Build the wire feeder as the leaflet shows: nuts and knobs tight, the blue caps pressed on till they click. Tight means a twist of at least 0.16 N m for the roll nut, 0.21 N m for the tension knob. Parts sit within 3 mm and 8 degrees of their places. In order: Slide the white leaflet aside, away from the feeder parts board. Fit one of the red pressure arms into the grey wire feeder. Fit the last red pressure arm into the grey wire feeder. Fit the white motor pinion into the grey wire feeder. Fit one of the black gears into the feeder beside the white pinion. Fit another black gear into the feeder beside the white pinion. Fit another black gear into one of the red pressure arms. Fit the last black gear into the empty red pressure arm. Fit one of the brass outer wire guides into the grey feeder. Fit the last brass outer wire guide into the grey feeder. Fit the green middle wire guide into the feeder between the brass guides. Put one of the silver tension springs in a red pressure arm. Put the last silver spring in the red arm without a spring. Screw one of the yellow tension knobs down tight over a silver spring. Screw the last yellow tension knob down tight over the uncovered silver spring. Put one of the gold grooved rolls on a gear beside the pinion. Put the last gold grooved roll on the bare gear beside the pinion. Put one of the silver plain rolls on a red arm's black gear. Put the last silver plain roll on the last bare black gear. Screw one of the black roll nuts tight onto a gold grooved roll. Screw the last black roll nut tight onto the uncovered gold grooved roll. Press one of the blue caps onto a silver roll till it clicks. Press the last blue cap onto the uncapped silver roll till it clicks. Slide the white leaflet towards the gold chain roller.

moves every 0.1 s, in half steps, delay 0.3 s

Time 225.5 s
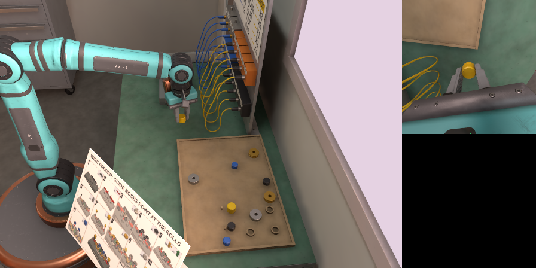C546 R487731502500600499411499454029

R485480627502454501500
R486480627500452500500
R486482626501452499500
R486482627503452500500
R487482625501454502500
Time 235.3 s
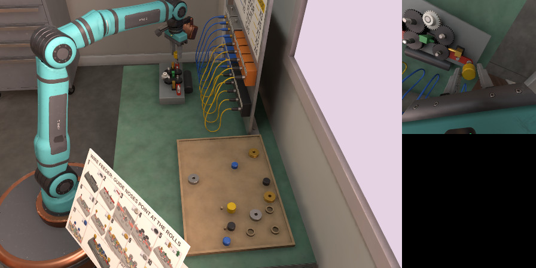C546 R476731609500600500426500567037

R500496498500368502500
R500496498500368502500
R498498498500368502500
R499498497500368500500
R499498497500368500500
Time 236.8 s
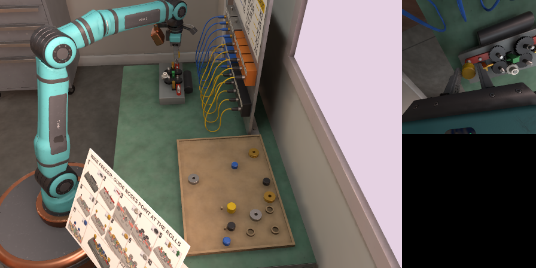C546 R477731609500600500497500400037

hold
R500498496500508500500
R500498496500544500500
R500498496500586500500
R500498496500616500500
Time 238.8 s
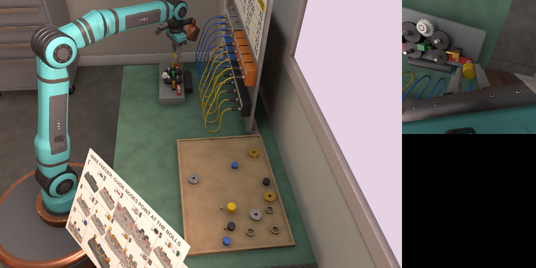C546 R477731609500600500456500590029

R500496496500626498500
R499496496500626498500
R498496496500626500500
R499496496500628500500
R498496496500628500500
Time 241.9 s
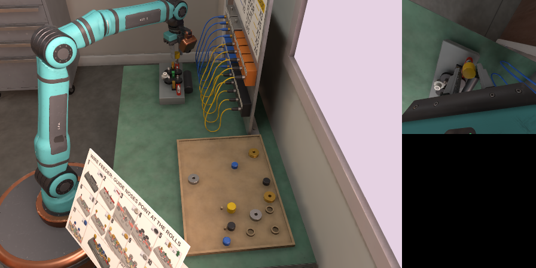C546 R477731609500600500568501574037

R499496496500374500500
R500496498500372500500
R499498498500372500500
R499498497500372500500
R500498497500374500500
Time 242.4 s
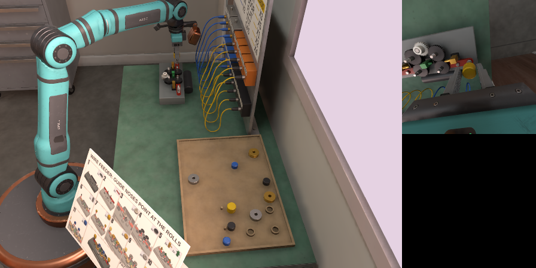C546 R477731609500600500477500597037

R500496497501374501500
R499496498501372502500
R499498498501372502500
R500498498500372500500
R500498498500374500500
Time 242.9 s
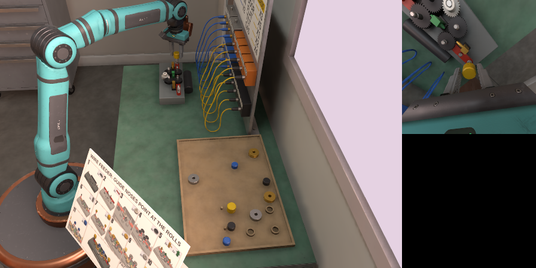C546 R477731609500600499406500535037

R499496498500374500500
R499496497500372500500
R498496496500372500500
R500498497500376500500
R499498498500398500500
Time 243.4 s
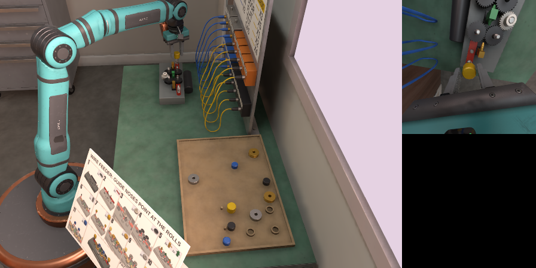C546 R477731609500600500419500442037

R499498498500426500500
R500498498500458500500
hold
hold
R498498498
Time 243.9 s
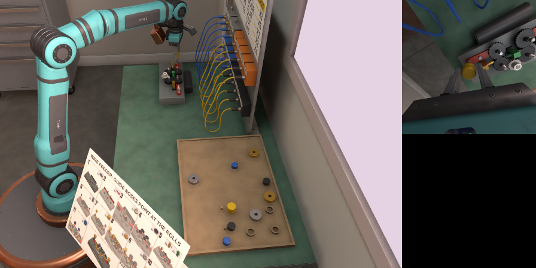C546 R477731609501600500490500401037

R498498496500500500463
hold
hold
hold
R498498496500508500500
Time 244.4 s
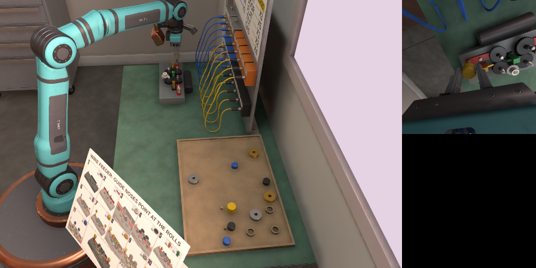C546 R477731609501600500498500400029

R498498496500544500500
R498498496500586500500
R500498496500616502500
R499498496500626500500
R498498496500628500500
R498498497500628500500
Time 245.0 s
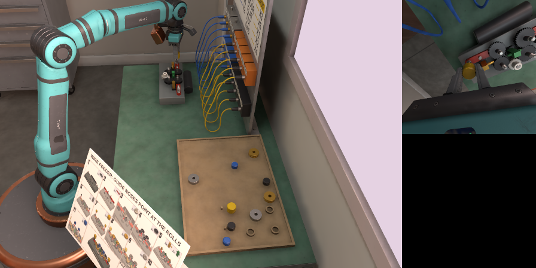C546 R477731609501600500476500403029

R500498497500628500500
R499496497500630500500
R499496497500630500500
R499496496500628500500
R500496496500626500500
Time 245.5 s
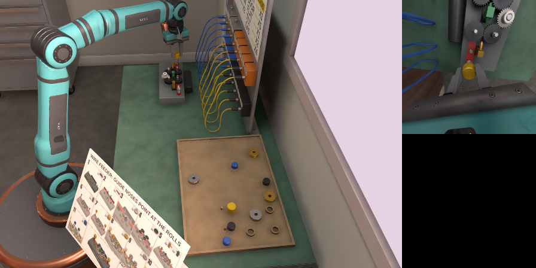C546 R477731609500600500407500464029

R499496496500626500500
R498496496500628500500
R499496496500628500500
R500496497500628500500
R499496497500628500500
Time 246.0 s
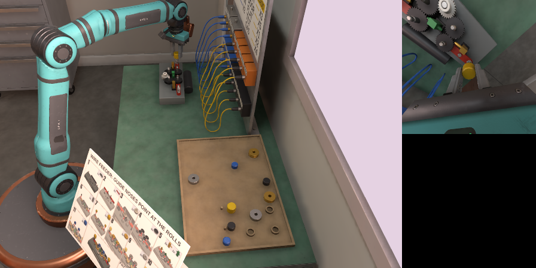C546 R477731609500600500418500558029

R499496497500628500500
R499496496500628498500
R500496496500626498500
R499496496500626500500
R498496496500626500500
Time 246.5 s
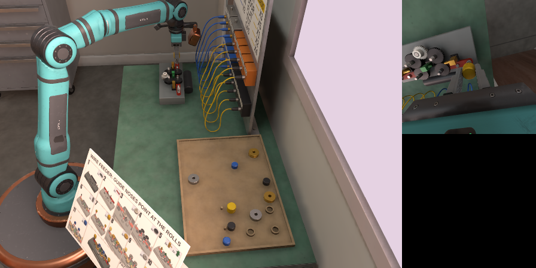C546 R477731609500600500503500600029

R499496496500628500500
R498496496500628500500
R499496497500628500500
R500496496500628500500
R499496496500624500500
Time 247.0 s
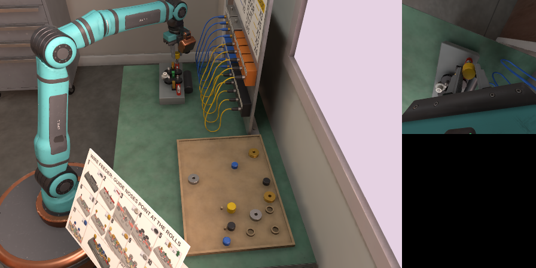C546 R477731609500600500584500554029

R500496496500602500500
R499496496500574500500
R499496496500542500500
hold
hold
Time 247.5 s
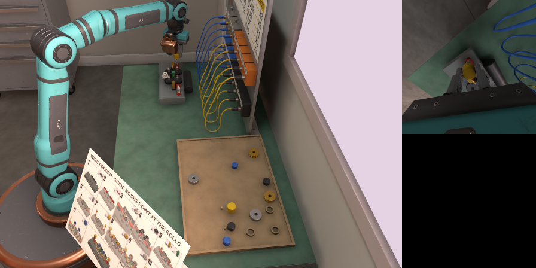C546 R477731609500600500593500464029

hold
hold
R500496496500500500510
R500496496500500500508
hold
hold
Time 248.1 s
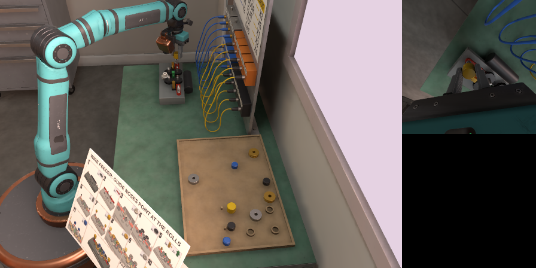C546 R477731609500600500585500447029

R499498498500476500500
R499496498500434500500
R499496498500396500500
R499496498500378500500
R500498498500374500500
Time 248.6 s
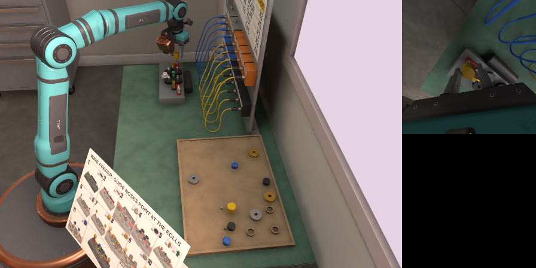C546 R477731609500600500586500449037

R498498498500372500500
R498498498500372500500
R499496497500372500500
R499496497500374500500
R500496497501374499500
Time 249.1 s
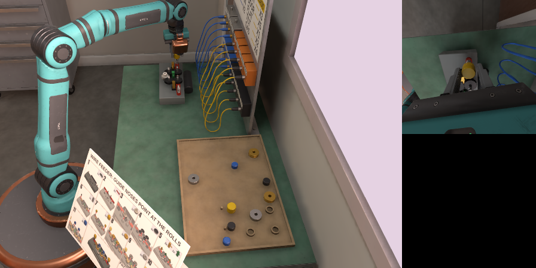C546 R477731609500600500594500533037

R498498497502374499500
R498498496502372499500
R499498496500372500500
R500496498500372500500
R498496498500374500500
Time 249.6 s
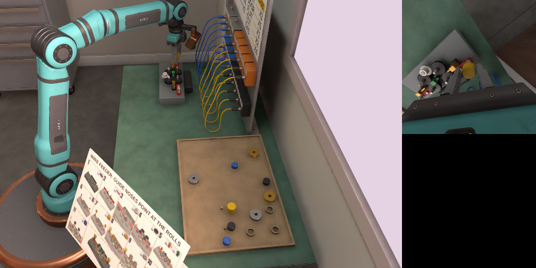C546 R477731609500600500525500597037

R499496497500374500500
R499498497500372500500
R500498497500372500500
R499498498501372502500
R499496498501374502500
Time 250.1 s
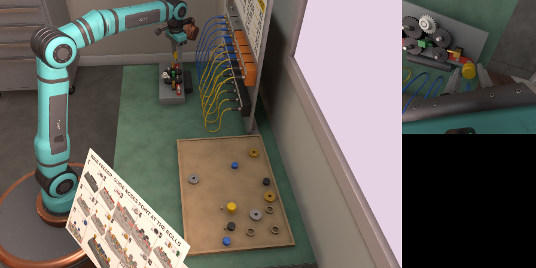C546 R477731609500600500434500575037

R499496498501374502500
R500498498500374500500
R499498496500372500500
R499498497500372500500
R499496497500372500500
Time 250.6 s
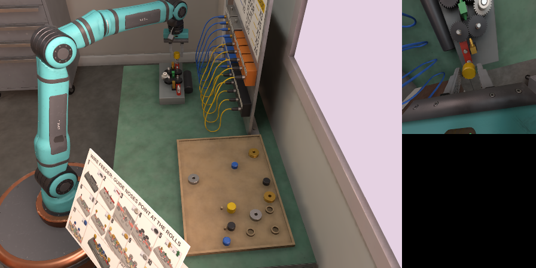C546 R477731609500600500401500487037

R500496497500372500500
R500496497500386500500
R499498498500410500500
R499498498500442500500
hold
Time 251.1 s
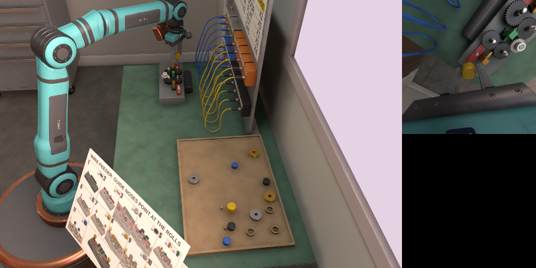C546 R477731609500600500456500410037

R498498496
hold
hold
R500498498500500500463
hold
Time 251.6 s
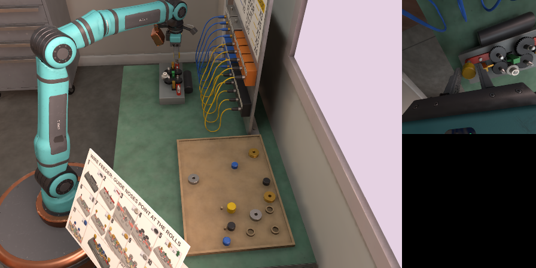C546 R477731609500600500498500400037

hold
hold
R500498496500524500500
R500498496500566500500
R500498496500602500500
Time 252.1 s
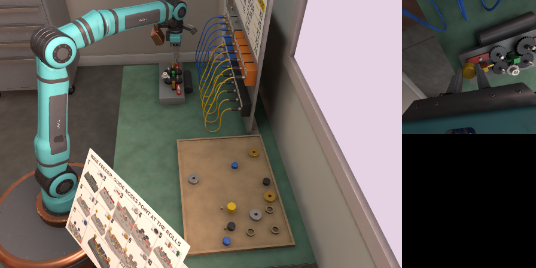C546 R477731609500600500498500400029

R499498496500622500500
R499498496500628500500
R500498496500628500500
R499498496500628500500
R500498497500628500500
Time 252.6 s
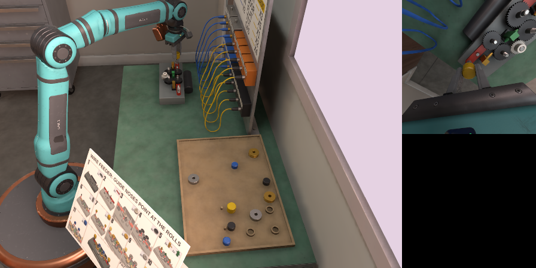C546 R477731609500600500442500419029

R500498496500630500500
R499498496500630500500
R498498496500628500500
R499496496500628500500
R499496496500628500500
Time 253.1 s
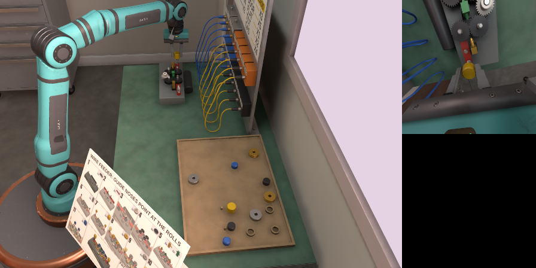C546 R477731609500600500400500503029

R500496496500628500500
R499496496500628500500
R498496496500628500500
R499496497500628500500
R499496496501628498500
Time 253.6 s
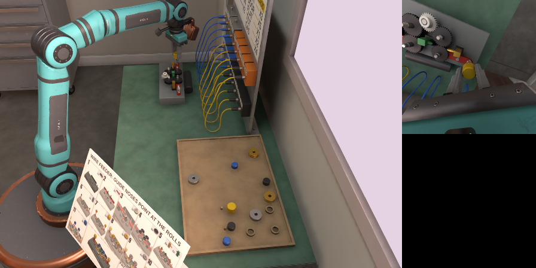C546 R477731609500600500446500584029

R498496496500628498500
R500496496500628500500
R499496496500628500500
R498496497499628498500
R499496496499628498500
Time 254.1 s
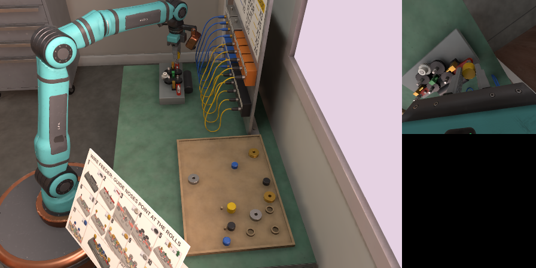C546 R477731609500600500540500592029

R500496497500628500500
R499496497500628500500
R499496498500626500500
R498496498500614500500
R500496496500590500500
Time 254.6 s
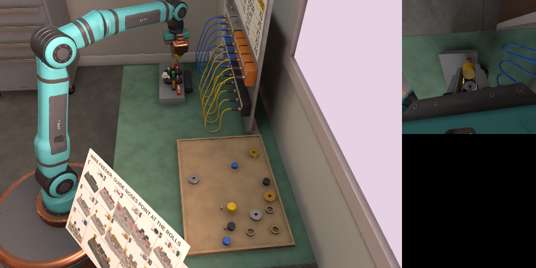C546 R477731609500600500599500517029

R499496496500558500500
R498496496500528500500
hold
hold
hold
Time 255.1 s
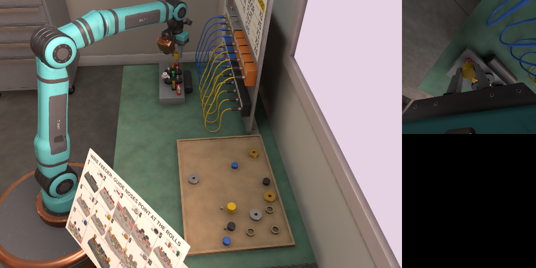C546 R477731609500600500586500449029

R501496497500500500510
R501496497500500500508
hold
hold
R498498497500476500500
R498496497500432500500
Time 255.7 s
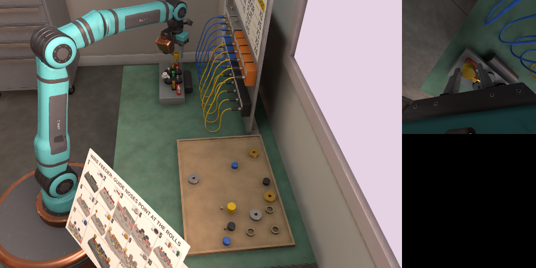C546 R477731609500600500585500447039

R498496497500392500500
R499496498500370500500
R500498498500366500500
R498498498500364500500
R498498498500366500500
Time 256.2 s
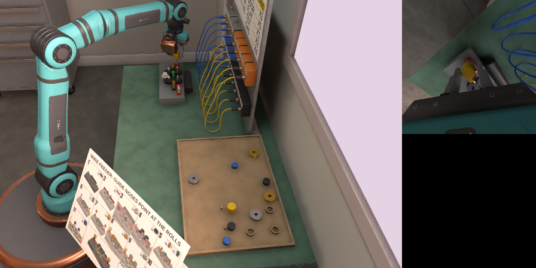C546 R477731609500600500597500478037

R499498497500364500500
R499496497500366500500
R499496499501366499500
R499496498502366499500
R499498498502364499500
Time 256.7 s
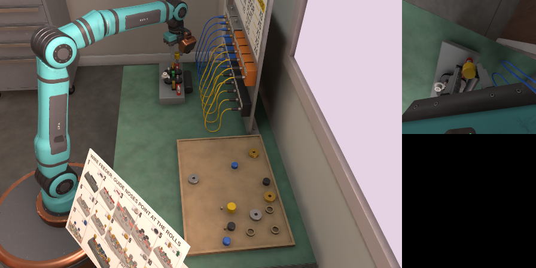C546 R477731609500600500569500572037

R499498496500364500500
R498498496500366500500
R499496498500366500500
R499496497500366500500
R500496497500364500500
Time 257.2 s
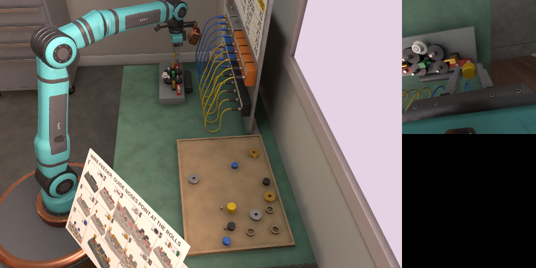C546 R477731609500600500473500596037

R500498497500364500500
R499498498501366502500
R499498498501366502500
R500498498500366502500
R498496498500366500500
